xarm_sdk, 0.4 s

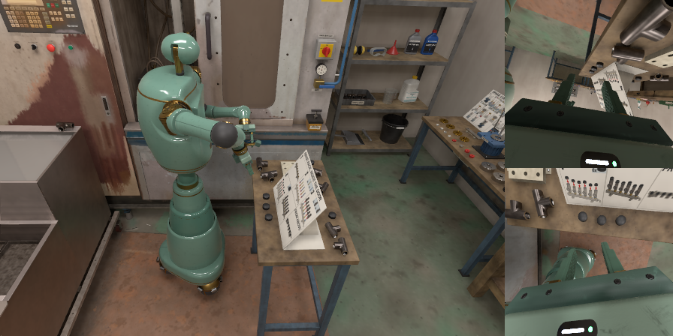R 341 -197 1095, 32 11 -94, 33 -94 0, 46. L 337 125 1021, 9 -79 -61, 99 12 0, 50. Base. Camera 293 -1363 1991, 4 79 -61, 100 -3 3
right.set_servo_cartesian([341.3, -196.7, 1095.3, 180.0, -20.0, 19.5])
right.set_gripper_position(353)
left.set_servo_cartesian([337.4, 125.2, 1021.3, -179.8, 52.3, 97.2])
left.set_gripper_position(390)
base.move(0.0, 0.0, 0.0)

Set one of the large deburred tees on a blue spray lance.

left.set_servo_cartesian([373.6, 169.7, 995.4, -180.2, 54.4, 94.5])
base.move(0.0, -0.1, 0.0)
